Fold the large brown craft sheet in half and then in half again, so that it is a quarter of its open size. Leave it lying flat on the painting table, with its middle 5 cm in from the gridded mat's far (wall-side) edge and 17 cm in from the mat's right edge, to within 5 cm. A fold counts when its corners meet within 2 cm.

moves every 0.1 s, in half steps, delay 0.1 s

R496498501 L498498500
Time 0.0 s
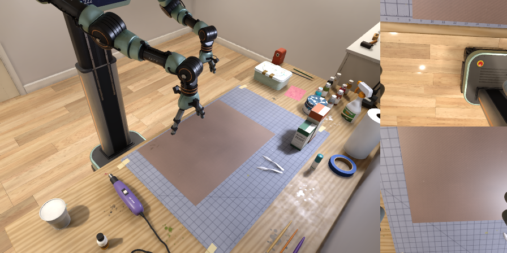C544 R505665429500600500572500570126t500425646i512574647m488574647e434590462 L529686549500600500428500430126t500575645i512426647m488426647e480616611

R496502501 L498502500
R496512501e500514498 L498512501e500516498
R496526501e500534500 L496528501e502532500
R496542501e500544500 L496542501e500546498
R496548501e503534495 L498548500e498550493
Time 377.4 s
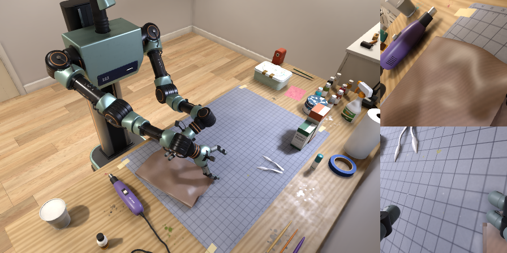C544 R542716417574567510464552423097t500442646i512556647m488556647e431676453 L485713431427548451488561578126t500573646i512427646m488427647e478698520

R489478487491498504500t500487500m500526494
R480482472480498507500t500493500i500508500m500520493
R478482464473496510500t500497499m500508496
R476486463472496512500m500496502
R478488464472496512500m500488506
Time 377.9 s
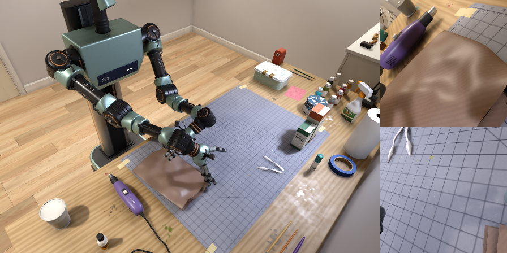C544 R539712411570571503463541417126t500426646i512574647m488588640e431676453 L485713430427548451488561578126t500574645i512427646m488427647e478698520

R478492464473496510500m500488505 Lt500502499
R478494466473496510500
R476500465472496512500
R478502466472498512500
R478504464473498510500 Lt500502500
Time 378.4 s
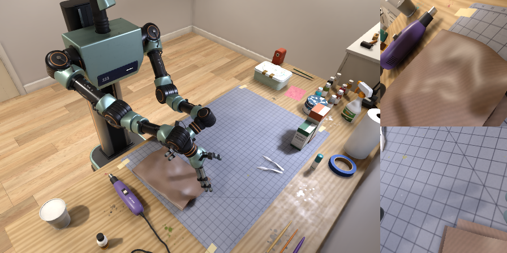C544 R533711401563577488463515408126t500425645i512574647m488575646e431676453 L485713430427548451488561578126t500574645i512427646m488427647e478698520

R478508464473496510500
R478512464472496512500
R478514466472496512500
R479514468475498510500 Lt500503499
R486508480484498506500
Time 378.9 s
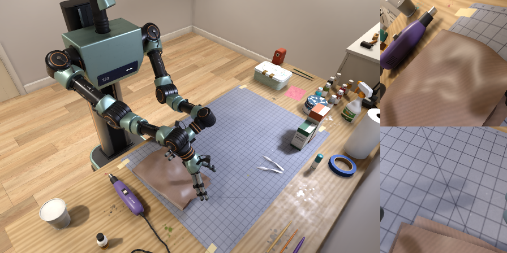C544 R528714391556577471466489407126t500425645i512574647m488574646e430678453 L485713430427548451488561578126t500574646i512427646m488427647e478698520

hold
R498498501 Lt500503498
hold
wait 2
Rt500495497i500505497m500505498
Rt500485491i500515491m500515492
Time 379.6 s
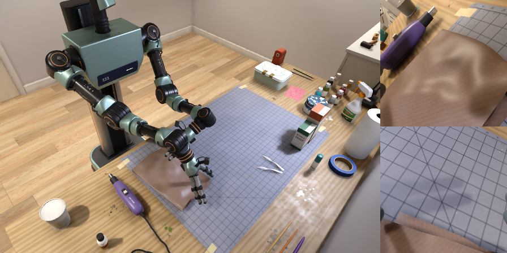C544 R526715388554577466468481407126t500425645i512574647m488574646e429679453 L485713430427548451488561578126t500574645i512427646m488427647e478698520

Rt500478484i500523485m500523486 Lt500503499
Rt500478483i500523484m500523484
Ri500516488m500516488
hold
hold
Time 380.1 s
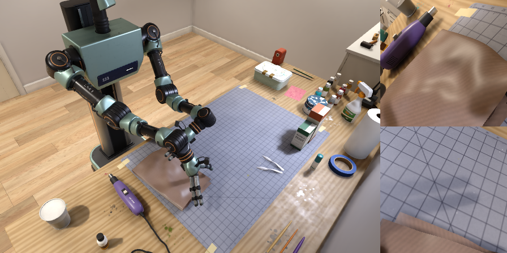C544 R526715388554577466468481407126t500400627i512599631m488600630e429679453 L485713430427548451488561578126t500574645i512427646m488427647e478698520

Ri500503498
hold
R495500495498500500500
R486502480498502500500
R480508472
R480514474
R482520481
